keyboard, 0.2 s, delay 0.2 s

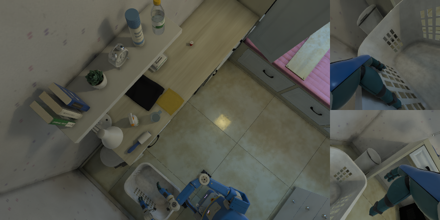R -22 1754 -432, -10 95 31, -76 -27 59, 90, tips 15 -6 125, 21 99 126, 4 99 125. L -219 2077 -658, 0 100 0, 71 0 -70, 96, tips 15 11 123, 21 -100 126, 4 -104 125. Base. Camera 2279, 0 99 16, 100 0 0

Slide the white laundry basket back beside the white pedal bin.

L> a19 r1 s23
